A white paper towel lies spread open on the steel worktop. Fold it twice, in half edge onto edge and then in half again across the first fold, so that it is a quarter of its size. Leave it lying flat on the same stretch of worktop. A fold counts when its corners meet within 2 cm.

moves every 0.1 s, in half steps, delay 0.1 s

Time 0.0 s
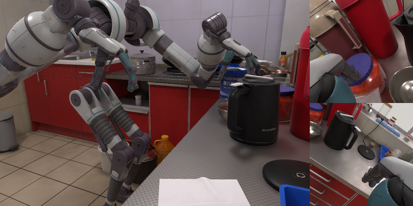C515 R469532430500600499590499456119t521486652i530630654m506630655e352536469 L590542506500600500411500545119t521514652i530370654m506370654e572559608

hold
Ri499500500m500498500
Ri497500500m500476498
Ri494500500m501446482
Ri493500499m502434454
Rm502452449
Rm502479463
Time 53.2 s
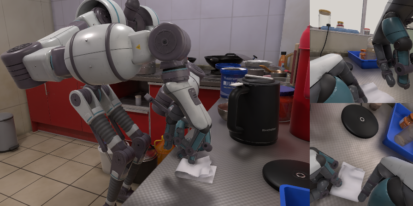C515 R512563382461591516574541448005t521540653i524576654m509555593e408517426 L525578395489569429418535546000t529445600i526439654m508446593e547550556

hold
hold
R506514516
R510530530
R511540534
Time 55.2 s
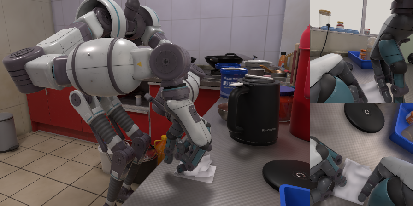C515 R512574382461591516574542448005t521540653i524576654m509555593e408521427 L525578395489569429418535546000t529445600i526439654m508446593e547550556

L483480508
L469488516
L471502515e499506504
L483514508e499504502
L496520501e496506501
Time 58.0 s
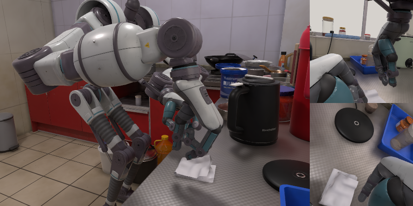C515 R517561377461591516574541448005t521540653i524576654m509555593e417521425 L520567405490569429418535545000t529445600i526439654m508446593e552549560

R539526500 L558518439505488495500e488450447
R537526500 L549520451503488497500e488454455
R529526502 L533524470500490500500e483478470
R516524502 L516526488500494500500
R508522502 L507524498
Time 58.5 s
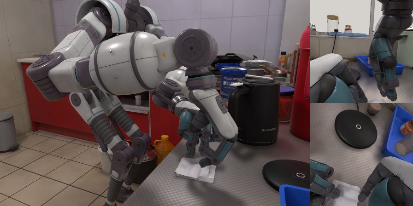C515 R526568376461590517574542448005t521540653i524576654m509555593e427527426 L533572392500572431414535537000t529445600i526439654m508446593e547541549

R502516499 L505522505
R502514499 L506520510
R504512499 L506518510
R504514499 L502516507
R506512500 L501510504
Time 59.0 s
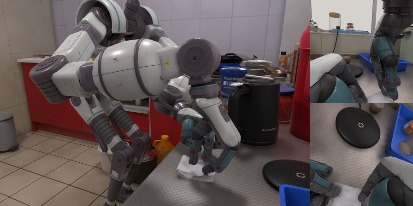C515 R527571376461591516574542448005t521540653i524576654m509555593e427528427 L535577393500572431414536537000t529445600i526439654m508446593e547543550

R508512500
R510508501
R508504500
hold
hold
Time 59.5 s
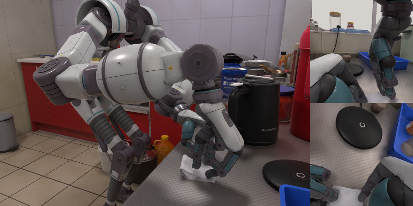C515 R529574376461591516574542448005t521540653i524576654m509555593e429529427 L535579394500572431414536537000t529445600i526439654m508446593e547544551

R500492500
R500482500 L500498500
R498470499 L500488500
R490460497 L499474502e511488499
R476454496 L493460511e518484503
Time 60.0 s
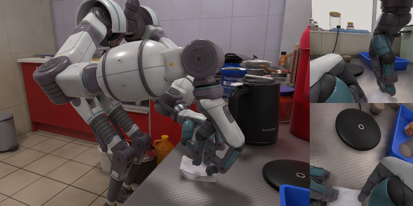C515 R529571376461591516574541448005t521540653i524576654m509555593e429528427 L535578394500572431414536537000t529445600i526439654m508446593e547544551

R462454494 L485452525e525488513
R451462499 L468452547498506499500e537500533
R449470503 L462458562496510501500e545506548
R466484503 L472476548
R487494501 L488492520500504500500
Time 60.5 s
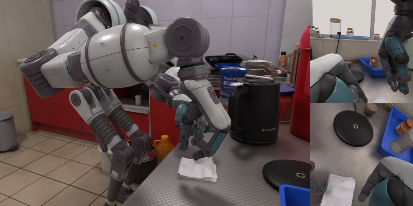C515 R520561376461591516575541448005t521540653i524576654m509555593e420522425 L529567402498571429415536539000t529445600i526439654m508446593e555543557

hold
hold
hold
hold
R499498502 L499496502
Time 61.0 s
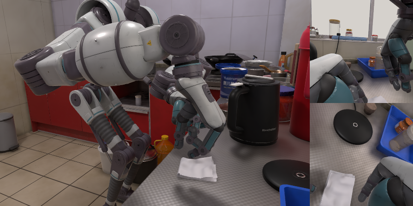C515 R518560376461591516574541448005t521540653i524576654m509555593e418521425 L528566405497571430416536540000t529445600i526439654m508446593e556543558

hold
R500500500
hold
hold
hold
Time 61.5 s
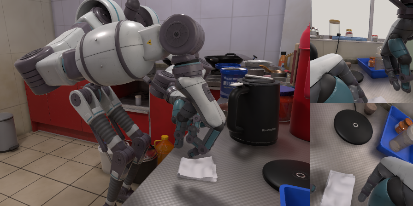C515 R518560376461591516574541448005t521540653i524576654m509555593e418521425 L528565405497571430416536540000t529445600i526439654m508446593e556543558

R487490501498498493500t500495500i499505500 L495490517
R475482501497496489500t500492500i499508500 L490482537502498499500
R462472504496496484500t500489500i499511500e423450500 L484472552503498497500e523496523
R457468505496496484500t500489500i499511500e419436500 L480470557503498497500e525494521
R456468502497496487500t500489500i498511500e420426503 L482470557503498497500e525494523
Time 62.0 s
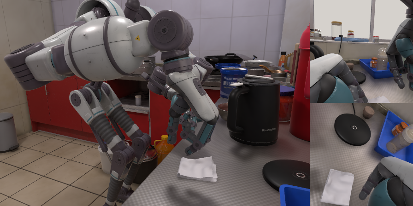C515 R513556377468594513579534449018t521531653i523585654m509555593e404512425 L526561413499572430416537540000t529445600i526439654m508446593e560542563

R460472501499496489500t500489500i499511500e429412503 L482474557505498497500e521498522
R463472500499496489500t500488500i499511500e432376504 L483474553e519496522
R464472503499498489500t500488500i500511500 L486476552504500499500e517498519
R468472504498498491500t500488500i500511500e457332513 L484474550502500499500e516496519
R470472504498498491500t500489500i500511500e470358519 L484476550502498499500e514496516
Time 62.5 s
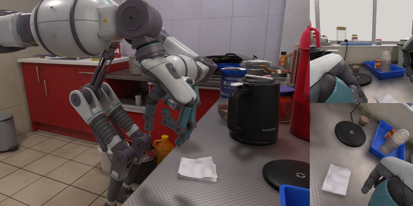C515 R504548377476597509583525451045t521513653i521603654m509555593e389480427 L522554427501573432416538540000t529445600i526439654m508446593e566542569

R466472501499498489500t500489500i500511500e470382525 L486476550502498499500
R455468498499498487500t500489500i500511500 L481470561505498497500
R448462500497496487500t500489500i500511500 L478462573505498497500
R448460502498496485500t500489500i500509500 L476462572505498497500e518490517
R453466504498496485500t500489499i500509499 L480468565505498497500e516486511
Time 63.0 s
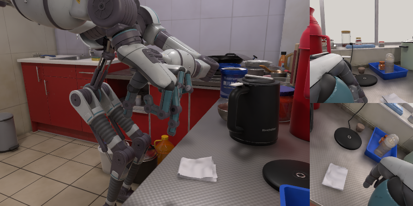C515 R494540378485599505587516453072t521495653i521622654m509555593e380452436 L518546443503575433416539539000t529445600i526439654m508446593e570541574

R460472501496496484500i500506498 L484474552505498495500
R469480500497496487500 L487480540
R484488500498498491500 L492488523
L497496510502500499500
L500500500
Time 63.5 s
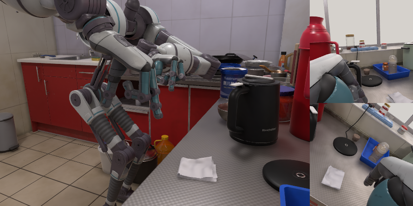C515 R487535379496600502589505455082t521487652i521624654m509555593e373446443 L515541453505576435417540539000t529445600i526439654m508446593e572540575

R501502498
hold
hold
R500500500 L498500499
hold
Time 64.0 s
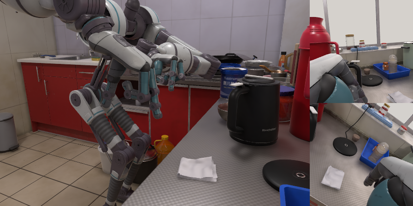C515 R487535379496600502589505455082t521487652i521624654m509555593e373446443 L515541454506576436417540540000t529445600i526439654m508446593e572540575

hold
hold
hold
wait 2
Lt500499505i499490503m500500505
Lt498510535i497468505m499496524
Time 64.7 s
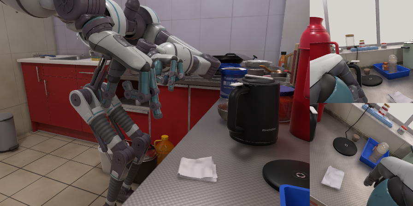C515 R487535379496600502589505455082t521487652i521624654m509555593e373446443 L515541453506576436417540540000t529445600i526439654m508446593e571540575

Lt494538553i498448503m498471550
Lt493561544i505443498m498434553
Lt495558518i505461495m499437534
Lt498532501i503480496
Lt499514497i502492498m500480500
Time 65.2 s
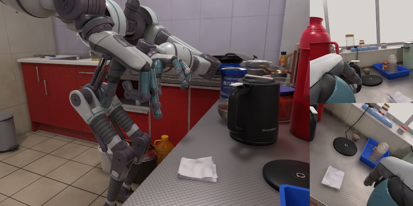C515 R487535379496600502589505455082t521487652i521624654m509555593e373446443 L515541453506576436417540540095t522500655i528378656m506390655e571540575

Li502496499m500489499
hold
hold
hold
hold
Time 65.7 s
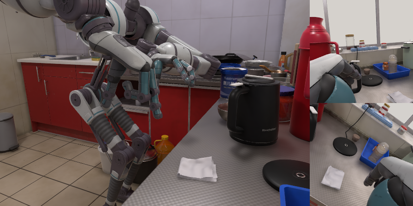C515 R487535379496600502589505455082t521487652i521624654m509555593e373446443 L515541453506576436417540540119t521513652i530370654m506370654e571540575

hold
hold
hold
hold
hold
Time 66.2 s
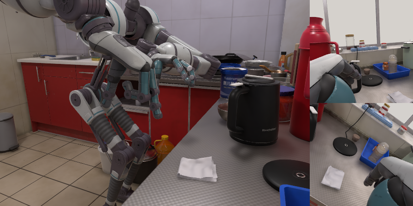C515 R487535379496600502589505455082t521487652i521624654m509555593e373446443 L515541453506576436417540540119t521514652i530370654m506370654e571540575

done
